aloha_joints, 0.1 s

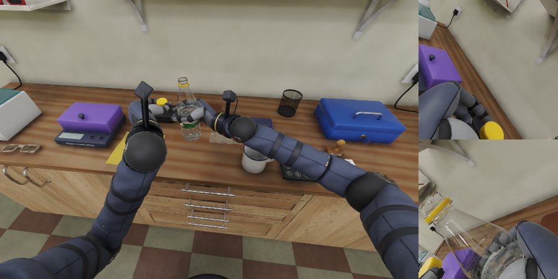R joints 61 20 -73 92 -137 16 -76, 569 163 1014, -14 98 -17, 99 14 0, 18, tips 15 21 123, 20 59 122, 5 49 125, -12 54 119, -27 70 108. L joints 24 13 -27 138 -32 -97 111, 535 189 1073, 91 -27 -31, -29 -96 0, 15, tips 15 -25 124, 16 -64 125, 6 -45 63, -10 -43 56, -22 -41 51. Torso joints 655. Camera 130 9 1367, 69 7 -72, 11 -99 0
[0.415, 0.219, -0.464, 2.407, -0.554, -1.687, 1.937, 0.15, 0.015, -0.025, 0.124, 0.016, -0.064, 0.125, 0.006, -0.045, 0.063, -0.010, -0.043, 0.056, -0.022, -0.041, 0.051, 1.064, 0.346, -1.267, 1.598, -2.398, 0.272, -1.322, 0.18, 0.015, 0.021, 0.123, 0.020, 0.059, 0.122, 0.005, 0.049, 0.125, -0.012, 0.054, 0.119, -0.027, 0.070, 0.108, 0.655]

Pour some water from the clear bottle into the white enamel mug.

[0.357, 0.336, -0.317, 2.460, -0.264, -1.560, 1.905, 0.00, 0.018, -0.045, 0.118, 0.019, -0.046, 0.119, 0.006, -0.044, 0.063, -0.010, -0.042, 0.056, -0.021, -0.041, 0.051, 1.166, 0.498, -1.322, 1.709, -2.304, 0.294, -1.341, 0.02, 0.015, 0.050, 0.116, 0.020, 0.053, 0.121, 0.005, 0.035, 0.118, -0.012, 0.050, 0.118, -0.028, 0.068, 0.108, 0.655]
